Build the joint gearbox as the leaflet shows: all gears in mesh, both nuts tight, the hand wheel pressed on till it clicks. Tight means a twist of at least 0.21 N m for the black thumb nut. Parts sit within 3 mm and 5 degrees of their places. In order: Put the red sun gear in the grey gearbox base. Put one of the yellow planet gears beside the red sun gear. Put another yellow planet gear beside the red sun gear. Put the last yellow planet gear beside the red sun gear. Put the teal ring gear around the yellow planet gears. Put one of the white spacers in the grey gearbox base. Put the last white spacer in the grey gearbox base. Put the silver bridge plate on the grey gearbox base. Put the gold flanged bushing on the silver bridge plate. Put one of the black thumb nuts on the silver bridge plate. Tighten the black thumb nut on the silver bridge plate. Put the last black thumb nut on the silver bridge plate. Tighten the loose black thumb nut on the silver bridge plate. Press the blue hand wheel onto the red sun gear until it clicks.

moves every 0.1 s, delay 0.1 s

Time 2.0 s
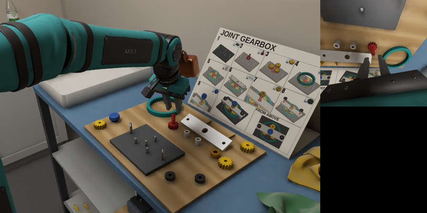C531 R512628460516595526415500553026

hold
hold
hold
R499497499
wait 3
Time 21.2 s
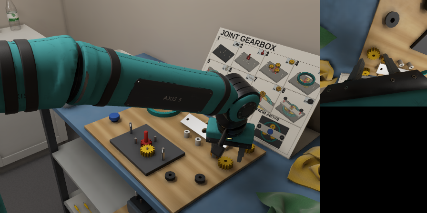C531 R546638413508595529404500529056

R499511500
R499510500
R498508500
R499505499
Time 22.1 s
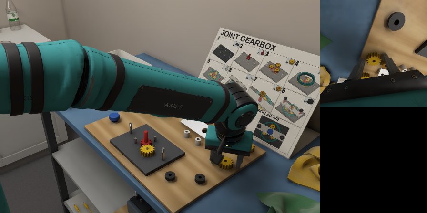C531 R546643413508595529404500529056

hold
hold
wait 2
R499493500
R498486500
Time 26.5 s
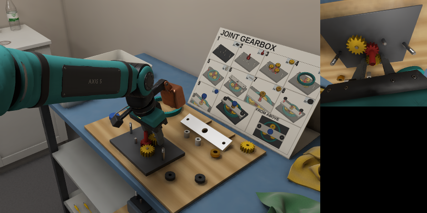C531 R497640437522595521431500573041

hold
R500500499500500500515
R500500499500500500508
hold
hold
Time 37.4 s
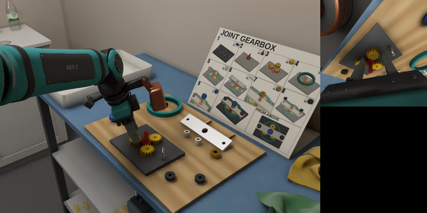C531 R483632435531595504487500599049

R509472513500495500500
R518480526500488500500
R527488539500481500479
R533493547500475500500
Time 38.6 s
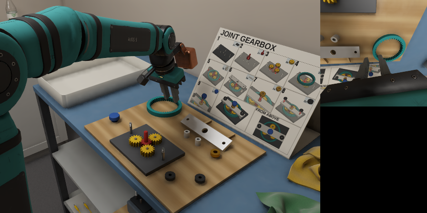C531 R513628477518595524420500560028

R515524520501486500500
R508519511501492500500
R502512504
hold
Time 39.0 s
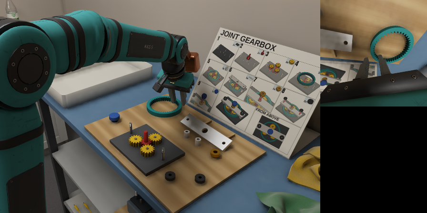C531 R518636484514595528411500545028

R500501499
hold
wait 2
R499502499
R499507499
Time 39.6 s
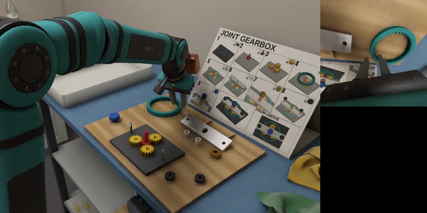C531 R518637484514595528411500545028

R499511499
R500512499
R500510499
R500508499
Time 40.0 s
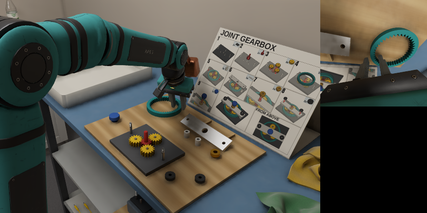C531 R518640484514595528411500545028

hold
R500502500
hold
R500500499500500500480
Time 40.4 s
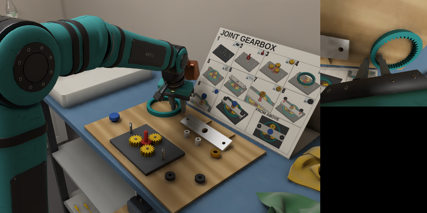C531 R518643484514595528411500545028

hold
hold
hold
hold
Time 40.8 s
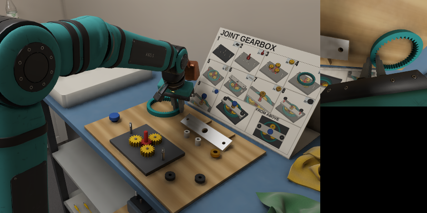C531 R518643484514595528411500545013

hold
R499492499
R499484497
R497471489500499500500
R495463477500498500500
R491461462500497500500
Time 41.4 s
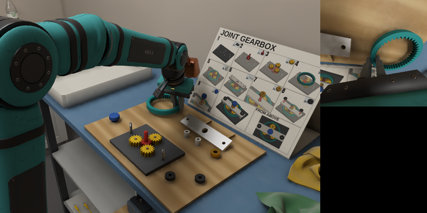C531 R518639483514595528411500545013

R488467450500496500500
R486475443500496500500
R485482439500495501500
R486487437500495501500
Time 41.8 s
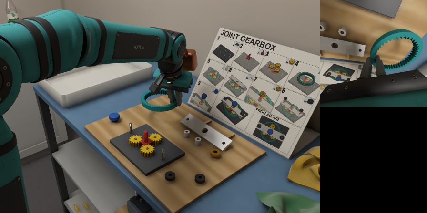C531 R514627468513595529409500541013

R485492437500495500500
R485496437500496500500
R485500439499496500500
R487504445499497500500
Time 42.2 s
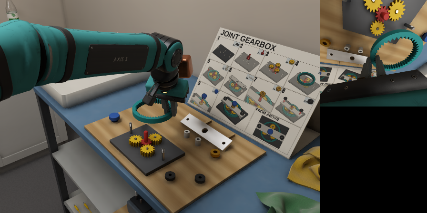C531 R508624445511595530406500535013

R489509454499497500500
R493516470
R496521484
R498521494
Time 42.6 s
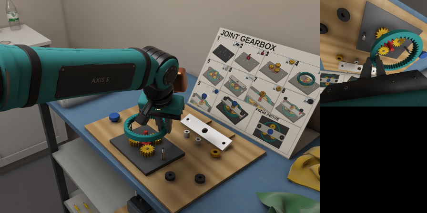C531 R504627429510595530405500532013

R499516498
R499510499
R499505499
R500502499
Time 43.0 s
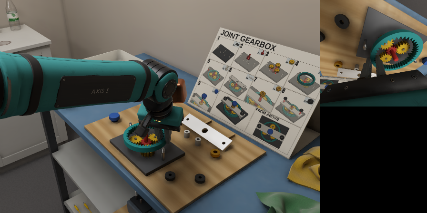C531 R504634427510595530405500531013

hold
hold
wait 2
R499500500
R499501500
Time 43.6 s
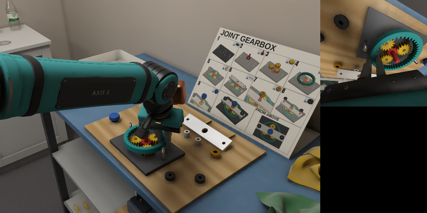C531 R504635427510595530405500531013

R499502500
R500502500
R500503500
R500504499
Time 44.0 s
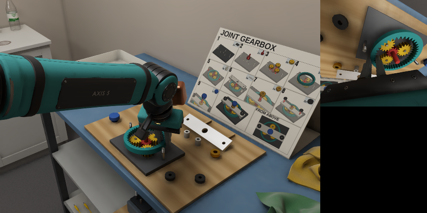C531 R504636427510595530405500531013

R499504499
R499504499
R499504500
R500505500
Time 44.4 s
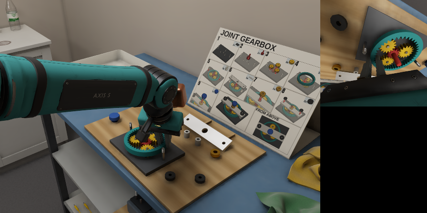C531 R504637427510595530405500531013

R500505499
R500504499
R499503499
hold
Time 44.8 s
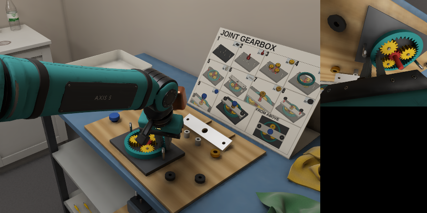C531 R504640427510595530405500531013

hold
hold
hold
R500500499500500500514
R500500499500500500508
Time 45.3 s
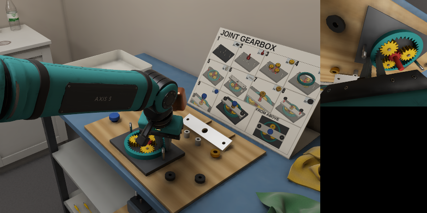C531 R504640427510595530405500531013

hold
hold
R499498500
R499492500
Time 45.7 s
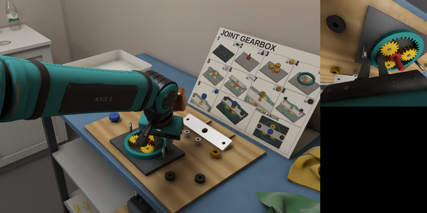C531 R504640427510595530405500531021

R499486500
R500478500
R503474503
R512477512
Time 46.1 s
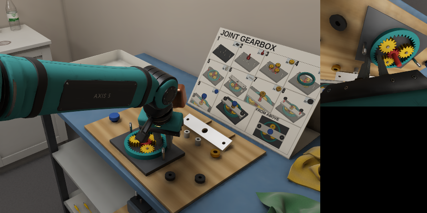C531 R504637428510595530405500531021

R522483524500501500500
R532493535499502500500
R536500539499502500511
R533507536
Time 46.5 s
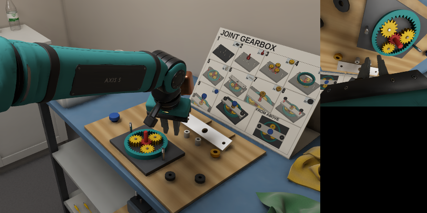C531 R511630435510595529405500533021

R526511528500501500500
R516512518
R508511509
R503507503
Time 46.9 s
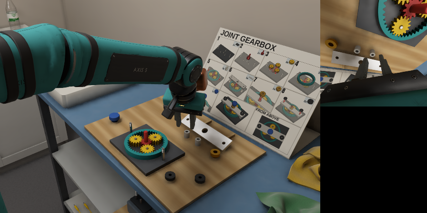C531 R521634446510595528406500534032

hold
hold
hold
R499503499
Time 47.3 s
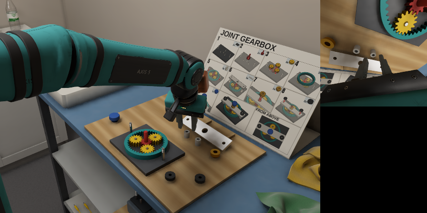C531 R522636447510595529406500534032

R499508499
R499512499
R499513500500501500500
R499511500
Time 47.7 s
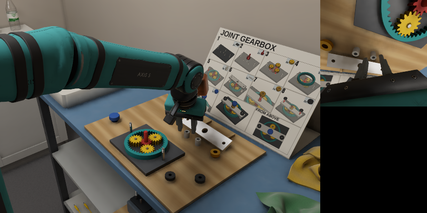C531 R522639446510595529406500534032

R499508500
R500505499
R500503499
hold
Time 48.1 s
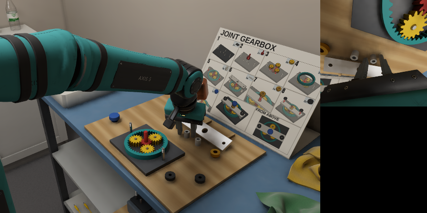C531 R522642447511595528406500535032

hold
R499499499500500500478
hold
hold
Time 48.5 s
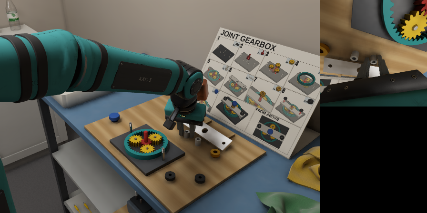C531 R522643447511595528406500535017

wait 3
R499492499
R498484500500498500500
R492472500500493500500
R484465500500487500500
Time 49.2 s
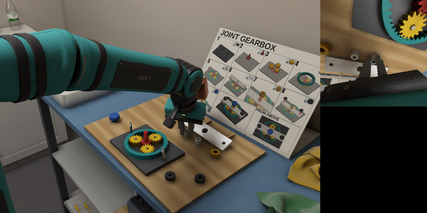C531 R522641446510595528406500534017

R473464500500483500500
R464468499500480500500
R458475500500478501500
R455481500500478501500
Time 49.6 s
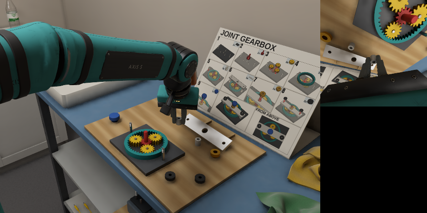C531 R514629447506595530401501516017

R453487500500478501500
R452491500500478501500
R452495500500477501500
R453499500500478501500
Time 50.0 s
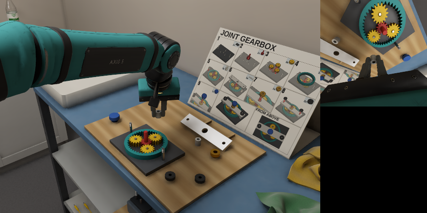C531 R498624447497595530401501489017

R457503500500481501500
R463506499501485501500
R473509500501490501500
R483510500
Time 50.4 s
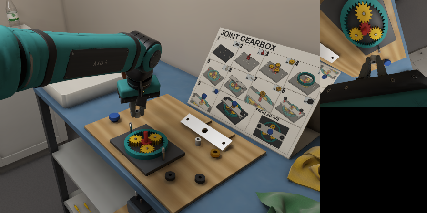C531 R482624448490595528406500465017

R492508500
R497505499
R500502499500500500500
hold
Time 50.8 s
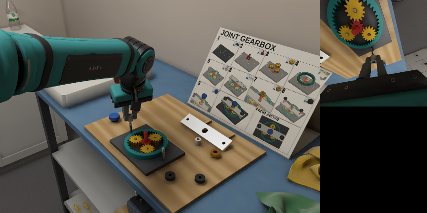C531 R478628448488595528408500461017

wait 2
R499499499
R499500499
R499501499
R500502499
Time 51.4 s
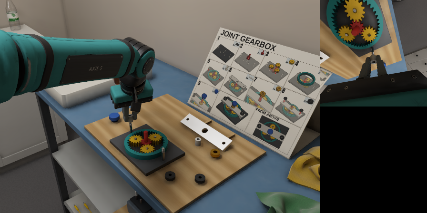C531 R478628448488595528408500461017

R500502499
R500503499
R499504499
R499506499
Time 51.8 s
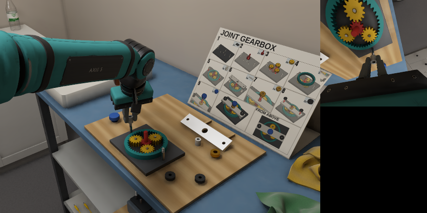C531 R478629448488595528408500461017

R499506499
R500506499
R500505500
R500505500
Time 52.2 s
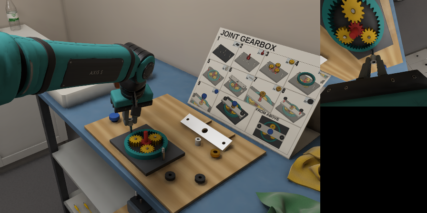C531 R478632448488595528408500461017

R500505499
R500505499
R500505499
R499506499
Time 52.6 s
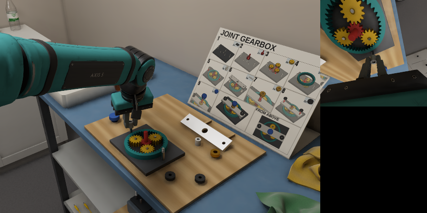C531 R478634448488595528408500461017

R499506499
R499506499
R500505499
R500505499
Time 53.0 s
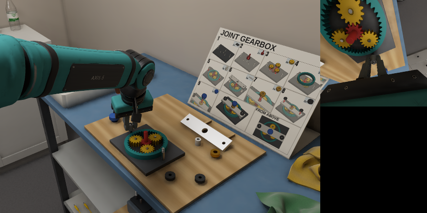C531 R478636448488595528408500461017

R500505499
R500505499
R499505499
R499504500
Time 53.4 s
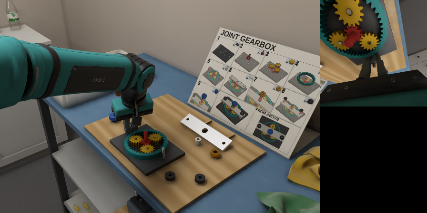C531 R478639448488595528408500461017

hold
hold
R500500499
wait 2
R500500499500500500515
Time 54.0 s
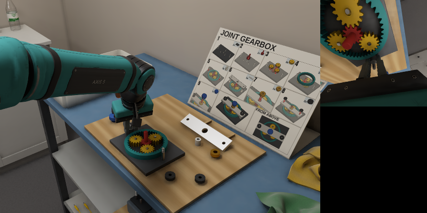C531 R478640448488595528408500461017

R500500499500500500508
hold
hold
R500495499
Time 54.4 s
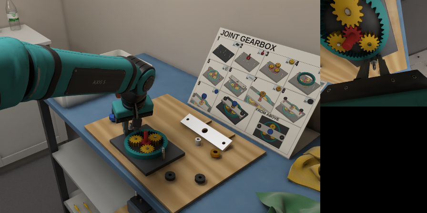C531 R478640448488595528408500461025

R500489499
R499479499
R499470499
R504466499500501500500
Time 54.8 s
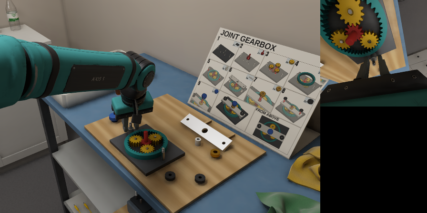C531 R478636448488595528408500461025

R512470497500502500500
R526478495500507500500
R541486491500513500500
R553491489500518500507
